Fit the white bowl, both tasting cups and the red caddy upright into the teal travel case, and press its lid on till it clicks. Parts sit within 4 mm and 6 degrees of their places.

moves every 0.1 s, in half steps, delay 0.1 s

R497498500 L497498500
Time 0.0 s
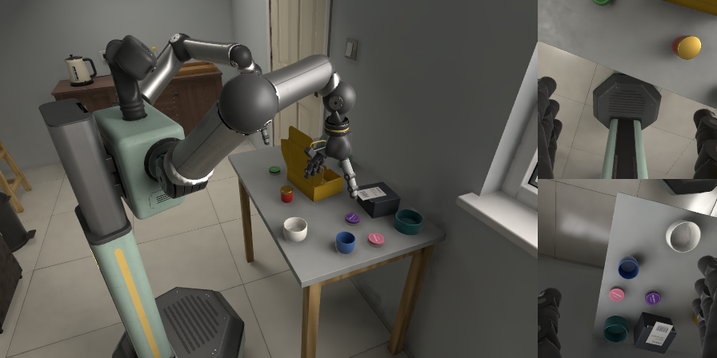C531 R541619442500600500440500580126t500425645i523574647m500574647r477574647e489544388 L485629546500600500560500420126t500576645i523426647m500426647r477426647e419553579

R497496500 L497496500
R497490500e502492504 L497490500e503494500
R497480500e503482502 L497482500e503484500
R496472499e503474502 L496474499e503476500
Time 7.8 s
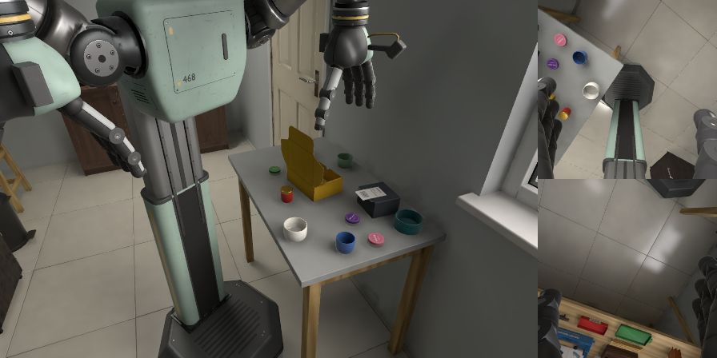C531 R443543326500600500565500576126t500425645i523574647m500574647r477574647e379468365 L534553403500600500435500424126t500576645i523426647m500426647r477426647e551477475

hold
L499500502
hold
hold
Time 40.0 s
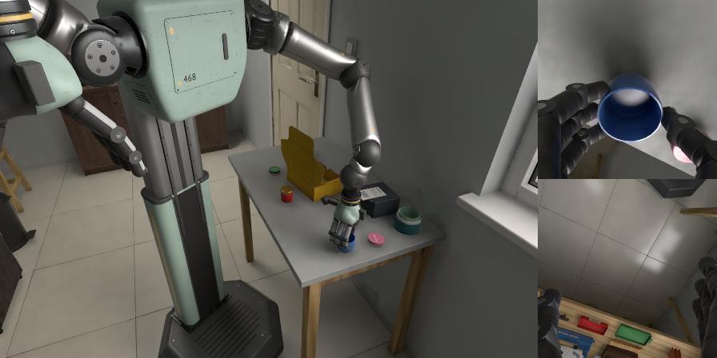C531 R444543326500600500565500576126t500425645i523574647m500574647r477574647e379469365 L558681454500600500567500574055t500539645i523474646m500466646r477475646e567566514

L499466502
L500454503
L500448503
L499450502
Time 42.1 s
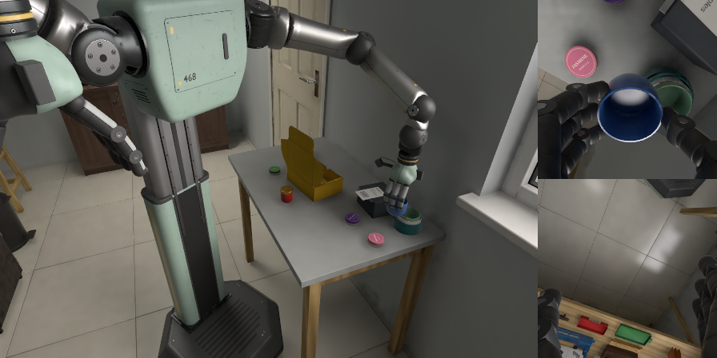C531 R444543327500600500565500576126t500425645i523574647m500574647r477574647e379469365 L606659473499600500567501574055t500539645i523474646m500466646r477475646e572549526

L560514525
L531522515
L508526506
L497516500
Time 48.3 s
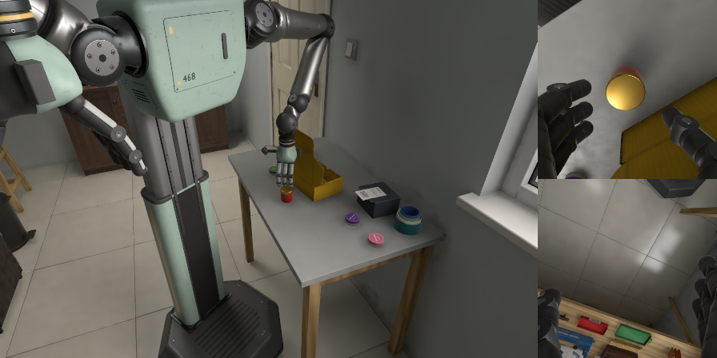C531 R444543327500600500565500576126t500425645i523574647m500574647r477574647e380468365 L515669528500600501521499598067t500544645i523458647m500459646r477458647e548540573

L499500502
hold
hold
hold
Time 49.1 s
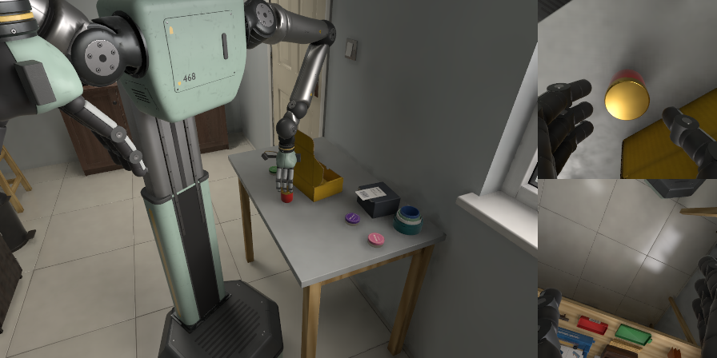C531 R444543327500600500565500576126t500425645i523574647m500574647r477574647e380468365 L514675527500600500521500598066t500543645i523458647m500459646r477459647e549545571

L500530500t500495500i500505500m500505500r500505500
L496520502t500495500i500505500m500505500r500505500
L497510500t500495500i500505500m500505500r500505500
Lt500495500i500505500m500505500r500505500
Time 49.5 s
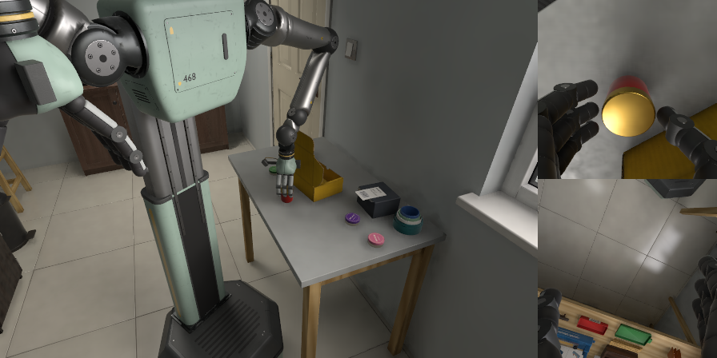C531 R444543327500600500565500576126t500425645i523574647m500574647r477574647e380468365 L514681527500600500521500598055t500538645i523464647m500465647r477465647e551550567

Lt500495500i500505500m500505500r500505500
Lt500495500i500505500m500505500r500505500
Lt500501500i500505500m500499500r500505500
Lt500501500i500505500m500499500r500505500
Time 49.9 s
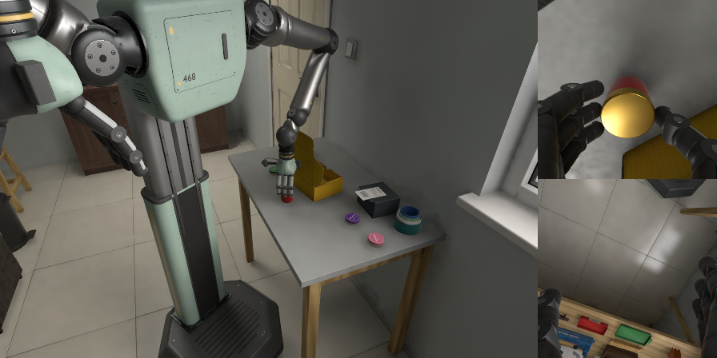C531 R444543327500600500565500576126t500425645i523574647m500574647r477574647e380468365 L514681527500600500521500598049t500535645i523470647m500468647r477471647e551551567

Li500505500r500505500
Li500505500m500501500r500505500
Li500505500r500505500
Li500505500r500505500
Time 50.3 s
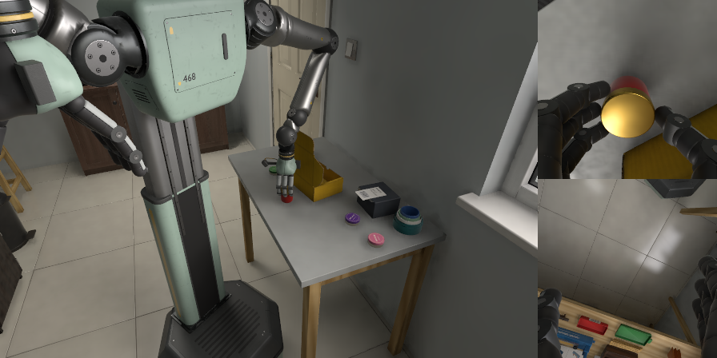C531 R444543327500600500565500576126t500425645i523574647m500574647r477574647e380468365 L514681527500600500521500598051t500536645i523476647m500467647r477476647e551551567

Li500505500r500501500
Li500505500
Lt500495499i500502499m500502499r500503499
Lt500487497i500505498m500506499r500507498
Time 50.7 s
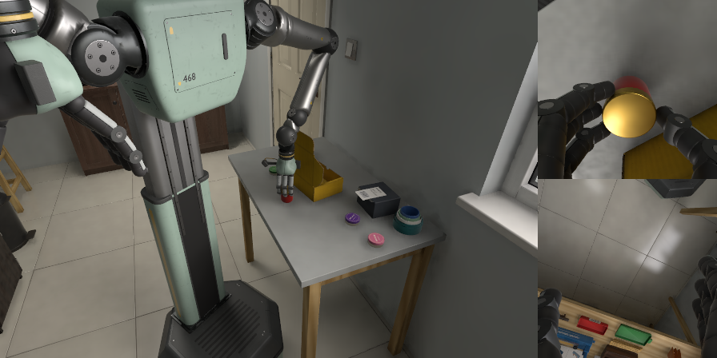C531 R444543327500600500565500576126t500425645i523574647m500574647r477574647e380468365 L514681527500600500521500598051t500536645i523479647m500468647r477478647e551551567

Lt500480495i500508497m500510498r500510497
Lt500479495i500510497m500510498r500511497
Lt500480495i500511497m500511498r500511497
L499496502
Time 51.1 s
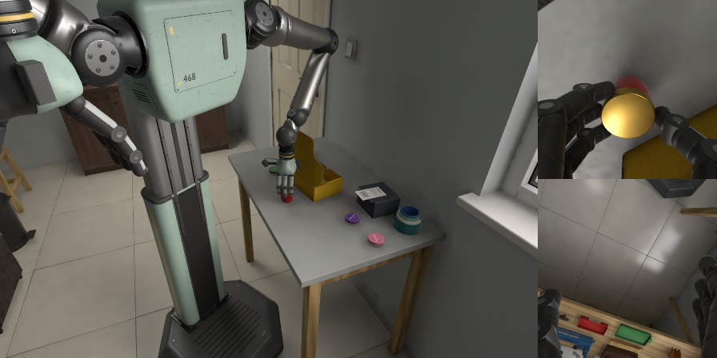C531 R444543327500600500565500576126t500425645i523574647m500574647r477574647e380468365 L515681527500600500521500598047t500533645i523480647m500469646r477479647e551551567

L499492502r500511497
L499486502
L498480503
L498468503
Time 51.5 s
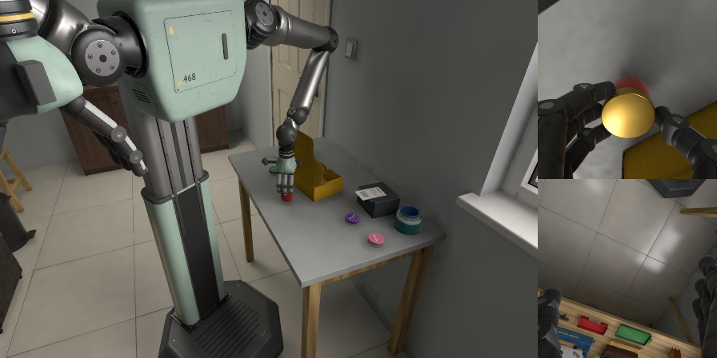C531 R444543327500600500565500576126t500425645i523574647m500574647r477574647e380468365 L514679527500600500521500598046t500533645i523480647m500469646r477479647e551550567

L499456502
L500450500
L498452499
L497470500
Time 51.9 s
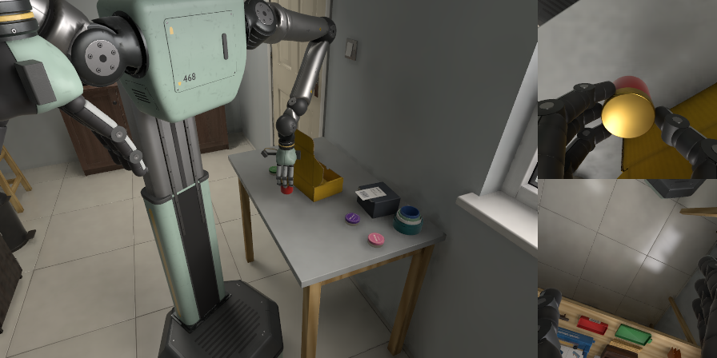C531 R444543327500600500565500576126t500425645i523574647m500574647r477574647e380468365 L514669527500600500521500598046t500533645i523480647m500469646r477479647e549542571

L499488502
hold
hold
hold
hold
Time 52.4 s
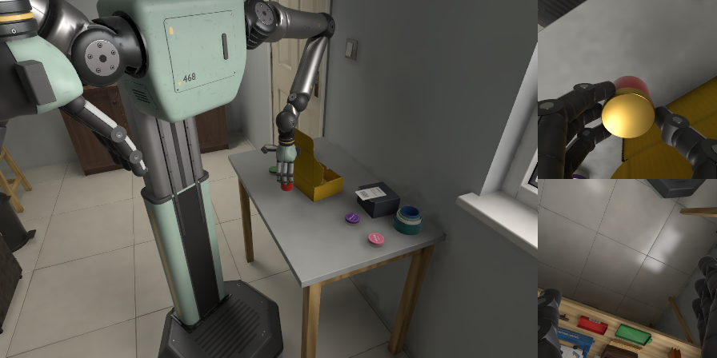C531 R444543327500600500565500576126t500425645i523574647m500574647r477574647e380468365 L515667527500600500521500598046t500533645i523480647m500469646r477479647e548539573

hold
L499500502
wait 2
L502472494500504500500
L507446480500506500500
L518446454500506500500
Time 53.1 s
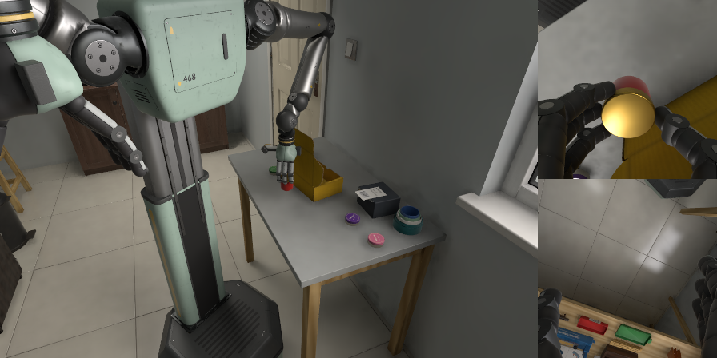C531 R444543327500600500565500576126t500425645i523574647m500574647r477574647e380468365 L515665527500600500522500597046t500533645i523480647m500469646r477479647e548538574

L529462430500508500500
L537480416500508500500
L542494409500508500500
L545498407500508500500
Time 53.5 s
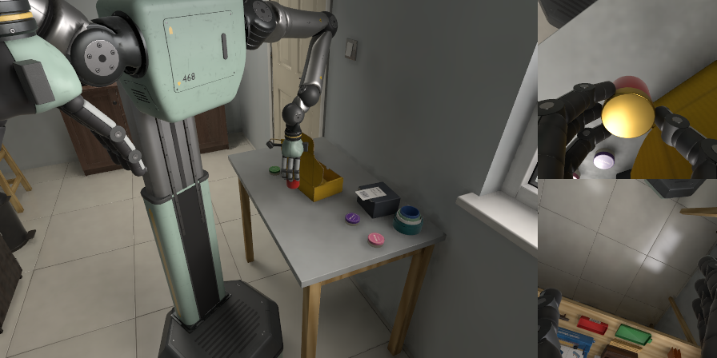C531 R443543327500600500565500576126t500425645i523574647m500574647r477574647e380468365 L521656513500600500528500596046t500533645i523480647m500469646r477479647e552540570

L547498408500508500500e550546415
L549500412500508500500
L557500415500508500500
L564498425502508501500
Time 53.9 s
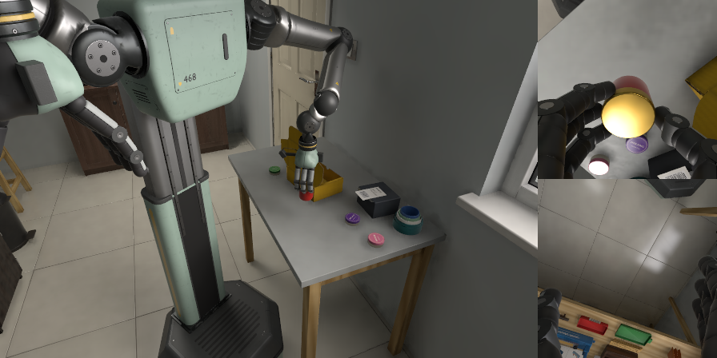C531 R444543326500600500565500576126t500425645i523574647m500574647r477574647e380469365 L531656492500600499534501594046t500533645i523480647m500469646r477479647e562550553

L575498438500508500500
L588498454500508500500
L597498473500508500500
L600498487498508499500
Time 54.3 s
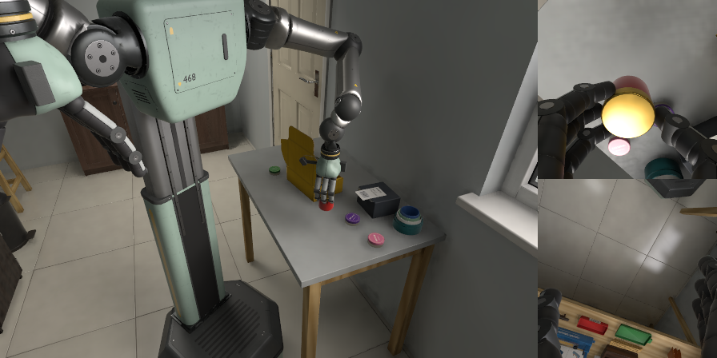C531 R444543326500600500565500576126t500425645i523574647m500574647r477574647e380469365 L548656478499600500539500592046t500533645i523480647m500469646r477479647e566552543

L601500495498508499500e509482491
L603498499498508499500
L601498502500508497500
L603498506501508498500
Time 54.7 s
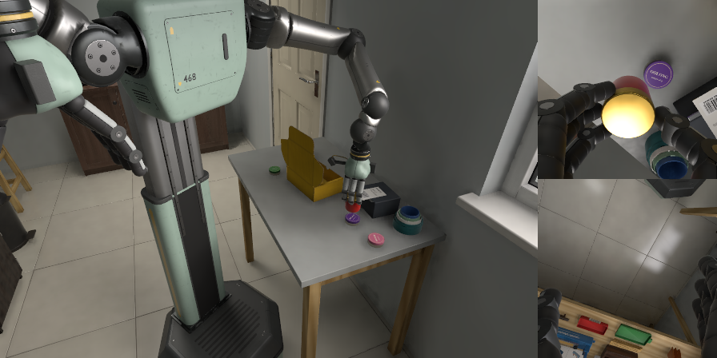C531 R444543327500600500565500576126t500425645i523574647m500574647r477574647e379469365 L570656476499600499545501589046t500533645i523480647m500469646r477479647e568548541

L600498507500508500500
L602498508498506499500
L604498509500506497500
L601498510501508498500
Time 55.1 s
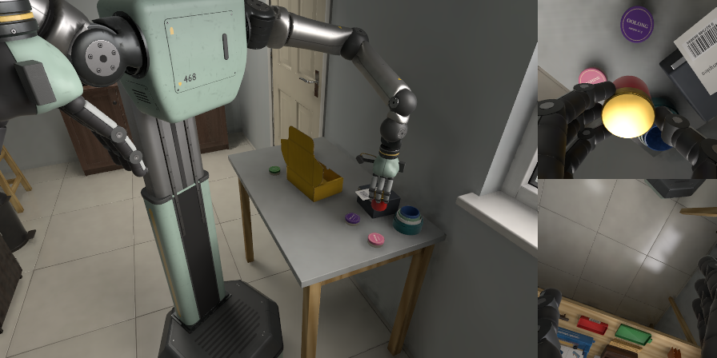C531 R444543326500600500565500576126t500425645i523574647m500574647r477574647e379469365 L593656477499600499550501587046t500533645i523480647m500469646r477479647e569548537

L595500508500508500500
L584504505498508499500
L567512505500508497500
L538520505
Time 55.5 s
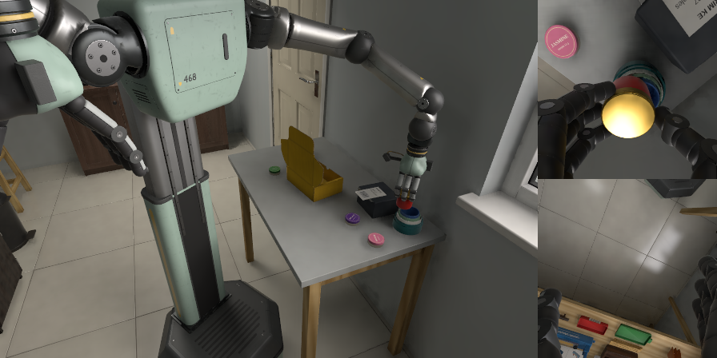C531 R444543327500600500565500576126t500425645i523574647m500574647r477574647e379469365 L615657478499600499555502584046t500533645i523480647m500469646r477479647e572549527

L512524504
L499516502
hold
hold
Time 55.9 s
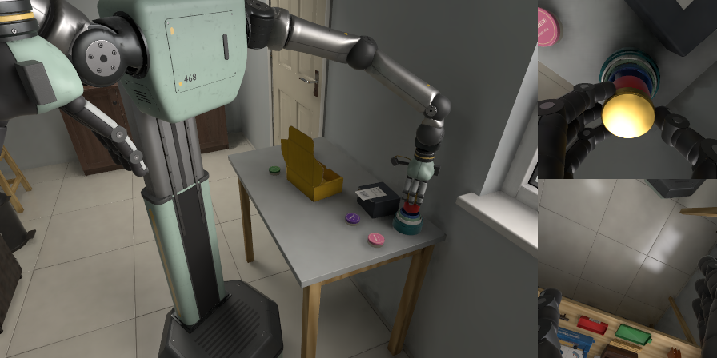C531 R444543327500600500565500576126t500425645i523574647m500574647r477574647e379469365 L620661479499600499557501582046t500533645i523480647m500469646r477479647e572552521

hold
L497498500
hold
hold
L497496500
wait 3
L499506502
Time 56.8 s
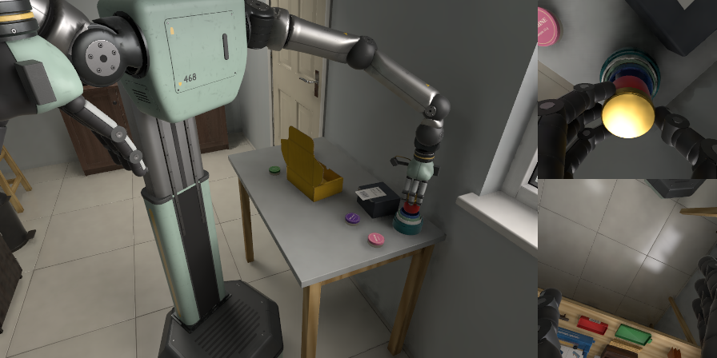C531 R444543327500600500565500576126t500425645i523574647m500574647r477574647e379469365 L620661479500600499557501582046t500533645i523480647m500469646r477479647e572552522

L498514503499500502500
L498520503
L499522502
L497528500
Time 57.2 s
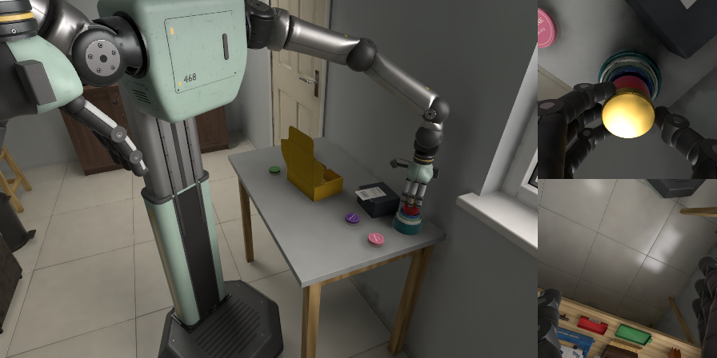C531 R444543327500600500565500576126t500425645i523574647m500574647r477574647e379469365 L620664479499600499557502582046t500533645i523480647m500469646r477479647e572553520

L497530500
L497526500
L499518502t500485497i500508497m500509498r500508498
L499510502t500495499i500503499m500503499r500503499
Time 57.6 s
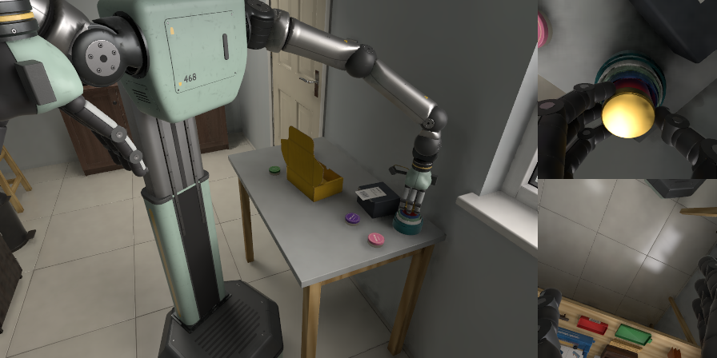C531 R444543327500600500565500576126t500425645i523574647m500574647r477574647e379469365 L620671479499600499557502582046t500533645i523480647m500469646r477479647e571557516

L499504502t500501500i500499500m500499500r500499500
hold
Li500499500m500499500r500499500
Lt500501500i500499500m500499500r500499500
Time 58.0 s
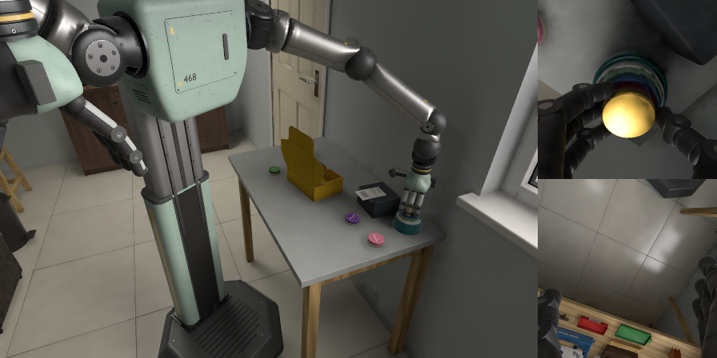C531 R444543327500600500565500576126t500425645i523574647m500574647r477574647e379469365 L620673479499600499557502582050t500536645i523479647m500468646r477478647e570558515

Lt500502500i500497500m500497500r500497500
Lt500507500i500491500m500494500r500490500
Lt500511500i500482499m500491500r500483499
Lt500510500i500481499m500490500r500483499
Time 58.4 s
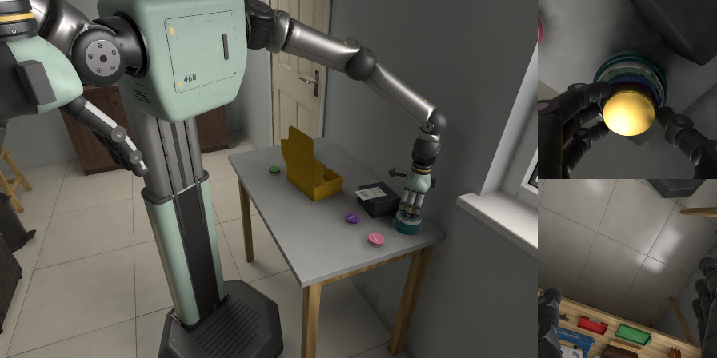C531 R444543327500600500565500576126t500425645i523574647m500574647r477574647e379469365 L620673479499600499557502582057t500539645i523473647m500464646r477472647e570558515

Lt500506500i500487500m500494500r500488500
Lt500502500i500495500
L496492502t500499500m500501500r500498500
L495466504t500498500
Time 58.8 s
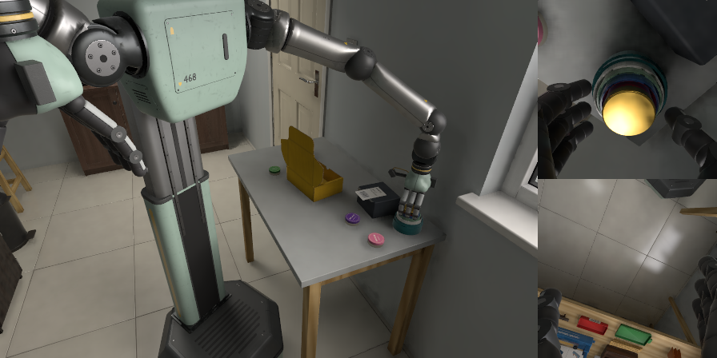C531 R444543327500600500565500576126t500425645i523574647m500574647r477574647e379469365 L620672479499600499557502582071t500546645i523458646m500457646r477458647e570558515

L493440510t500501500i500497500m500498500r500497500e508458537
L478440538t500505500i500493500m500494500r500493500
L461454570500500500500t500508500i500490500m500491500r500490500
L451476588t500511500i500489500m500489500r500489500
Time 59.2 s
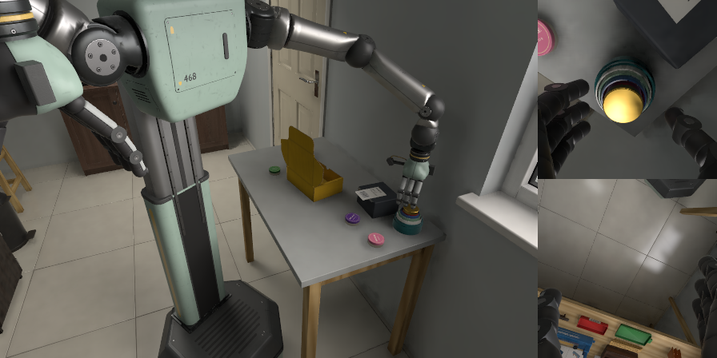C531 R444543326500600500565500576126t500425645i523574647m500574647r477574647e379468365 L617662485499600499557501582076t500548645i523454647m500454647r477454647e572551525

L450492589t500512500i500488500m500488500r500489500
L447498593500500500500t500513500i500488500m500488500r500489500
L447500593t500512500i500488500m500488500r500489500
L447500590t500509500r500492500
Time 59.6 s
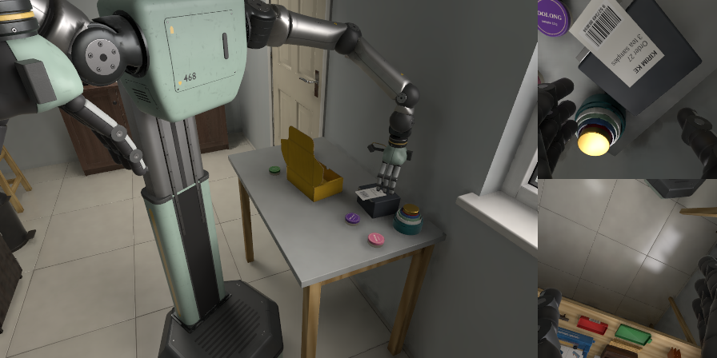C531 R444543327500600500565500576126t500425645i523574647m500574647r477574647e379468365 L606660505500600499557501582103t500561645i523440647m500440647r477440647e566545547

L447498590
L447498593i500499500
L448498591500500500500
L448498591
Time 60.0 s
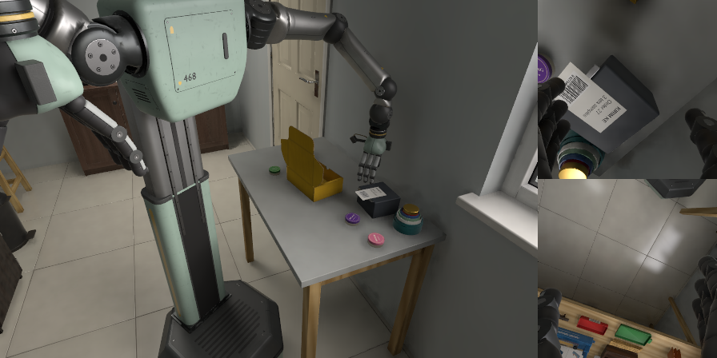C531 R444543327500600500565500576126t500425645i523574647m500574647r477574647e379468365 L595660525500600499557501582116t500567645i523434647m500434647r477434647e557539563

L448498591
L446498594
L446496591
Re503500500 L446498591502500501500e459468535
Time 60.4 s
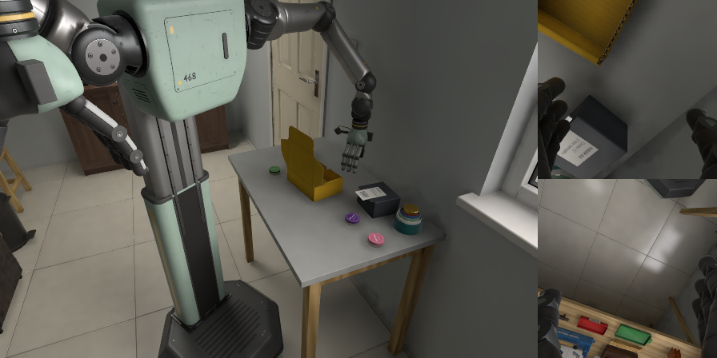C531 R444543327500600500565500576126t500425645i523574647m500574647r477574647e380468365 L584660545500600499557500583116t500568645i523434647m500434647r477434647e548530574

L447498590
L448498588
L446500594501500498500
L448500595
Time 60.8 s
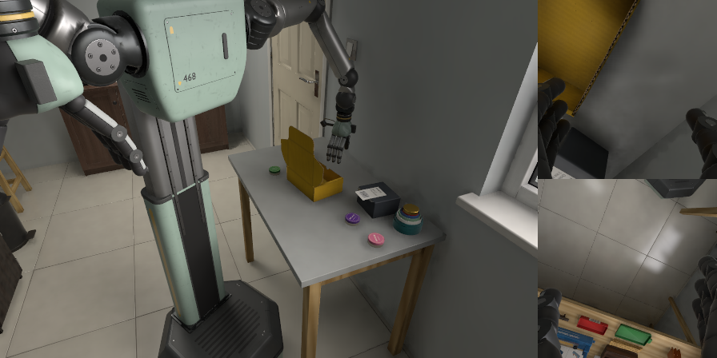C531 R444543327500600500565500576126t500425645i523574647m500574647r477574647e380468365 L572660565500600500557500583116t500568645i523434647m500434647r477434647e540523581

L448498591
L448498591
L447498593e478484511
L446498591e476492513
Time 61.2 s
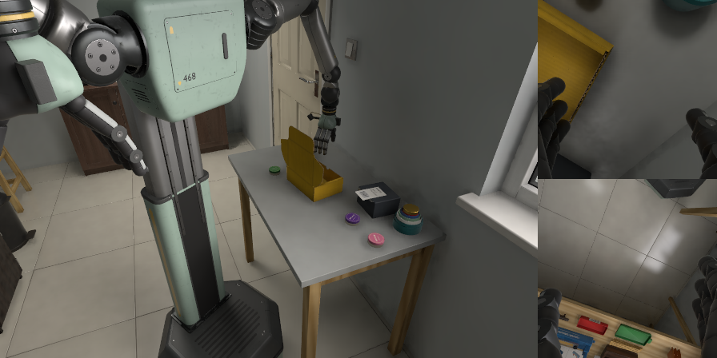C531 R444543327500600500565500576126t500425645i523574647m500574647r477574647e380468365 L562660586500600501557499582116t500568645i523434647m500434647r477434647e534517584

L446498591e484496509
L446498591
L446500591
L449510586e520524492
